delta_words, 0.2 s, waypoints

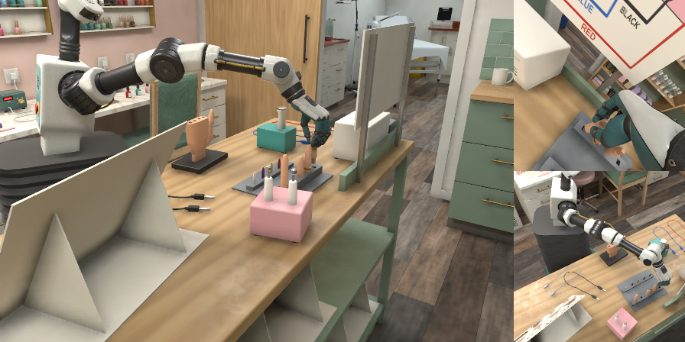R 173 390 1202, 1 100 0, 93 0 -37, 8, tips 16 34 124, 21 55 125, 4 60 126, -13 51 122, -28 53 109. Base. Camera 503, 0 38 93, 100 -1 0

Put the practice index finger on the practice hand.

R left 20 up 28 away 6 tipaway 0 close 8t500514496i499492497m500491496r500500500l500500500 B500500500
